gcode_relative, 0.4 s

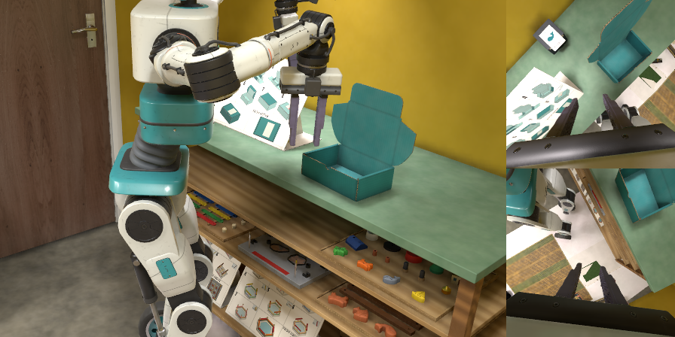R 347 -305 260, 0 9 -100, 100 1 0, 43. L 381 217 303, 18 0 -98, 1 -100 0, 60. Base. Camera 144 -1533 722, 7 91 -40, 100 -5 4

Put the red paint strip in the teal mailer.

T1 G91 G1 X-0.5 Y-0.7 Z0.1
T2 G91 G1 X0.5 Y-1.1 Z-0.1 A0.1 B0.4 C-0.5 S60.0
M100 (base) 0.0 0.0 2.2
